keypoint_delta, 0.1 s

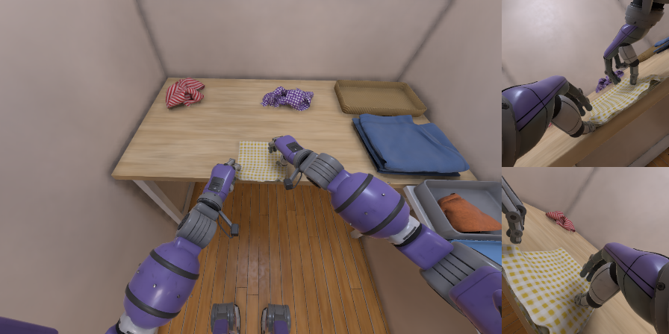R 87 484 394, -18 90 39, -37 -43 83, 32, tips 14 22 125, 23 69 125, 6 69 125, -10 40 66. L -54 487 318, 18 74 65, -19 67 -72, 21, tips 15 -29 125, 25 -66 126, 7 -65 126, -10 -41 61. Base. Head 0 54. Camera 1317, 0 81 58, 100 0 0

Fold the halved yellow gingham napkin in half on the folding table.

R500495500498498504502502496t500502499i500500500m500500500r500500500 L500496498496512487504488513t500510499i498492499m500490500r500501505
